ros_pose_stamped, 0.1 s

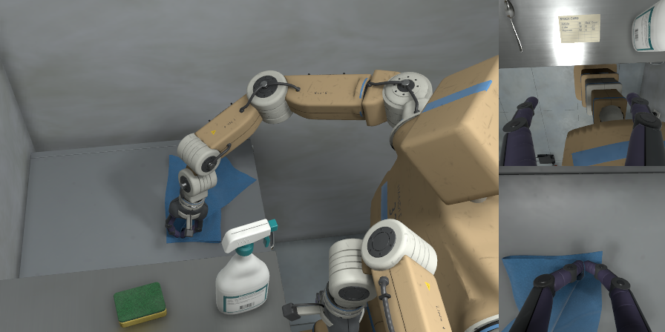R 500 -325 731, 21 -3 -98, 97 -13 21, 0, tips 0 -4 146, 0 9 148. L 272 149 1108, 0 0 -100, 0 -100 0, 126, tips 0 75 146, 0 -74 147. Camera 489 524 2074, -11 -61 -78, -99 14 3
right_pose: {position: {x: 0.4998, y: -0.3248, z: 0.7305}, orientation: {x: 0.748, y: 0.655, z: 0.069, w: 0.078}}
right_gripper: {position: 0.0000}
right_thumb: {thumb_x: 0.0000, thumb_y: -0.0040, thumb_z: 0.1463}
right_index: {index_x: 0.0000, index_y: 0.0087, index_z: 0.1478}
left_pose: {position: {x: 0.2723, y: 0.1486, z: 1.1081}, orientation: {x: -1.000, y: 0.000, z: 0.001, w: 0.001}}
left_gripper: {position: 0.1261}
left_thumb: {thumb_x: 0.0000, thumb_y: 0.0746, thumb_z: 0.1460}
left_index: {index_x: 0.0000, index_y: -0.0740, index_z: 0.1465}

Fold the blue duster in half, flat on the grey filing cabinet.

right_pose: {position: {x: 0.5004, y: -0.3198, z: 0.7307}, orientation: {x: 0.749, y: 0.654, z: 0.069, w: 0.077}}
right_thumb: {thumb_x: 0.0000, thumb_y: 0.0310, thumb_z: 0.1198}
right_index: {index_x: 0.0000, index_y: -0.0410, index_z: 0.1064}
left_pose: {position: {x: 0.2724, y: 0.1486, z: 1.1081}, orientation: {x: -1.000, y: 0.000, z: 0.000, w: 0.001}}
